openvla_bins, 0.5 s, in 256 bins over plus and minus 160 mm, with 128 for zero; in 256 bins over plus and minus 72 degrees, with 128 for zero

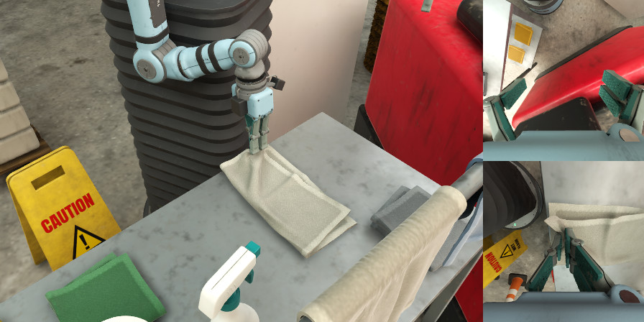R 34 -41 981, 9 78 62, 61 45 -65, 5. L 455 -390 1036, 1 71 70, 42 -64 65, 120. Camera 714, -1 -71 -70

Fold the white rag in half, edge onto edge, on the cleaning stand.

134 137 140 130 130 131 0 128 128 128 128 128 128 255
